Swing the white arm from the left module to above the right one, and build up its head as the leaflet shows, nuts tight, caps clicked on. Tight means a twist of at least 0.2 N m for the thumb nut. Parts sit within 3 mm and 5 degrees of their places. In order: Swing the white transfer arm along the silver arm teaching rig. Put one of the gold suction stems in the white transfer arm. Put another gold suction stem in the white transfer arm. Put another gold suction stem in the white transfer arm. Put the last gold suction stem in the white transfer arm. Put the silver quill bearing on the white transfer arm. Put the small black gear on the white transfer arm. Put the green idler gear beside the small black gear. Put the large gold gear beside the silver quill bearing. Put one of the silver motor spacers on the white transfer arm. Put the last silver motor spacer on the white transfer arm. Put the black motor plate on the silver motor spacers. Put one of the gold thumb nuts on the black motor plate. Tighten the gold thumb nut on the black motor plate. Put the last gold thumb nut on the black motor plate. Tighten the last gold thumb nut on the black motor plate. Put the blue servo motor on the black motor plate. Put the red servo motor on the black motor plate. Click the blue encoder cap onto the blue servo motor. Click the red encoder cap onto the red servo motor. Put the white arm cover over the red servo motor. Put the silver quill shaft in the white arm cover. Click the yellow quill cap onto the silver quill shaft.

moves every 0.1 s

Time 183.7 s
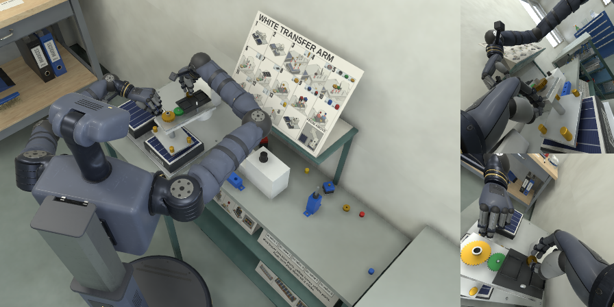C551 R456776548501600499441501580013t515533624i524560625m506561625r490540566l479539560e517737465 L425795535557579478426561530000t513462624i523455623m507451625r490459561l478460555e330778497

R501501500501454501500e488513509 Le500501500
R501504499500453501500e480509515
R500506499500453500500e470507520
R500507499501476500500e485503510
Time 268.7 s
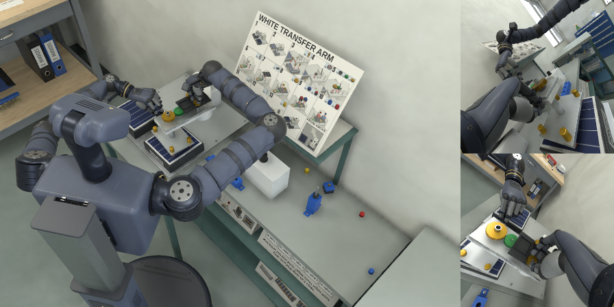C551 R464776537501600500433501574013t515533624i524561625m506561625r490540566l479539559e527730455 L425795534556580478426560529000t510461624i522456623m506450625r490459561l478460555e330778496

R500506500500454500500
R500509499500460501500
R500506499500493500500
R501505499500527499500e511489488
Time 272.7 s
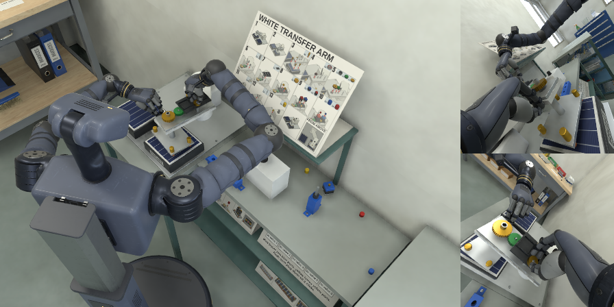C551 R463778537500600500434500575013t515532624i524561625m507561624r490540566l479539559e526743457 L425795534556580478426560529000t510461624i522456623m506450625r490459561l478460555e330778496

R502506499500545499500m500502502e506482493
R502506500500546500500m500501502e499482501 Le499499501
R503506499499547500500e492487508
R503506499499549499500e484490516
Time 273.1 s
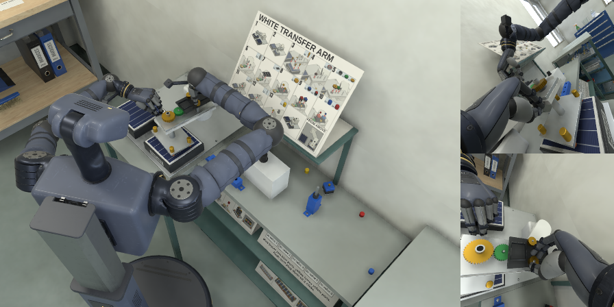C551 R463777537499600500495500600014t515532624i524561625m507562625r490540566l479539559e526737457 L425795534556580478426560529000t510461624i522456623m506450625r490459561l478460555e330778497

R504507499499554499500e475490523
R503507499499558499500m499500502e467492528
R504507499499560499500e459495531
R504507498499560499500m498498501e455491529
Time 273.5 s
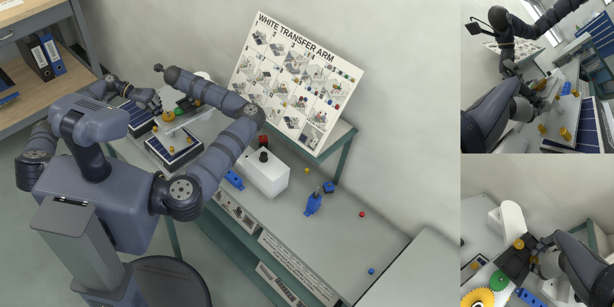C551 R463778537499600500571501570016t515532624i524561625m506565627r490540566l479539559e513733468 L425795534556580478426560529000t510461624i522456623m506450625r490459561l478460555e330778497

R501504498500559499500e451474524
R500501499500541498500i499499500m500495499e459459513
R501495500501497498500t502502500m500495498e494462494
R502492499501460500500t502503500i498496499m500493497e529479479
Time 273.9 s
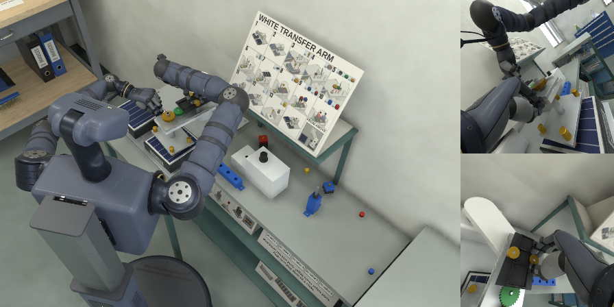C551 R463778537500600499587500549016t515532624i524562626m505564627r490540566l479539559e500720473 L425795535556580478426561529000t511461624i522455623m506450625r490459561l478460555e330778497

R502494498501444500500t502503500m500492496e544496473
R501497499501441500500t500501500e544505472
R499498500500441500500i501500500m501496498
R500499500500444500500m501502500
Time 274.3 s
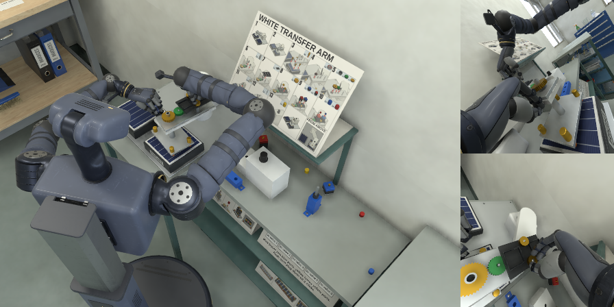C551 R463777537501600499520501598010t515534624i524560625m506558624r490540566l479539559e518721461 L425795534556580478426560529000t510461624i522456623m506450625r490459561l478460555e330778497

R502500499501449501500t500499500i500501500m501503501
R503500499501453501500m500503501e520513483
R502499500501456501500
R500499500500457501500
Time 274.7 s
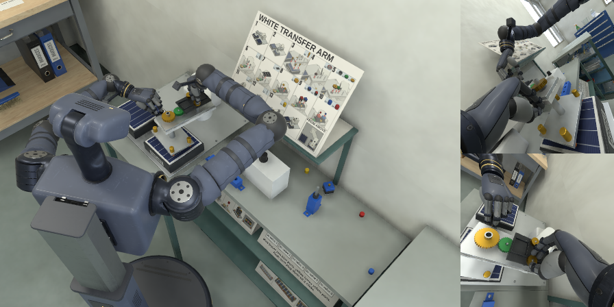C551 R464777537501600500454500589013t515533624i523561625m506561625r490540566l479539559e527728454 L425795534556580478426560529000t510461624i522456623m506450625r490459561l478460555e330778497

R500500500500458501500e500515503
R501503500500457500500
R501506500500456500500
R500508500500468501500
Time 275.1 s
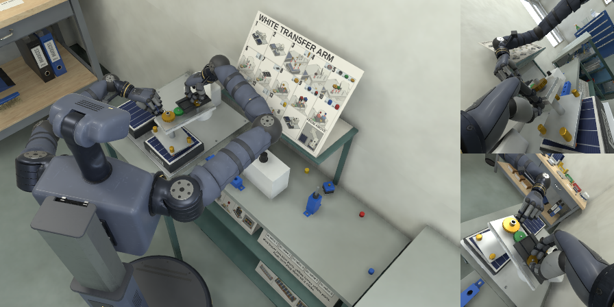C551 R464778537500600500411500545012t515533624i523561625m506559624r490540566l479539559e524735459 L425795534556580478426560529000t510461624i522456623m506450625r490459561l478460555e330778497

R500506499500502500500e502495497
R501505498500532499500e512479485
R502505498500542499500t500501500m500504502e511474484
R502505499500542500500m500503502
